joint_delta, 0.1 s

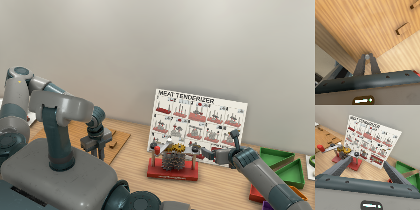R joints 97 77 -100 128 -111 31 -156, 608 -273 228, 65 53 -54, 63 -78 0, 128. L joints 95 47 -113 129 -100 72 -27, 461 219 31, 0 0 -100, 94 -34 0, 18. Torso joints 727. Base. Camera -460 -565 1169, 73 39 -57, 49 -87 2

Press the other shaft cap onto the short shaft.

L524502515505534516494482 B500500500
